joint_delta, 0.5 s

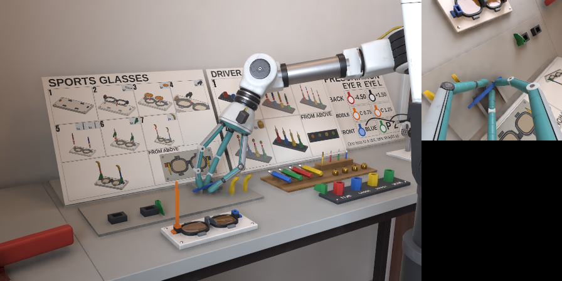R joints 60 31 -81 84 -95 56 -162, 524 66 23, 3 50 -87, 89 38 25, 16, tips 0 -15 200, 13 7 200, -12 7 200. Torso joints 411. Camera -278 584 369, 81 -54 -24, -55 -83 0

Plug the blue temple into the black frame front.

R499500500499500499499489t500510500i500500500m508496500
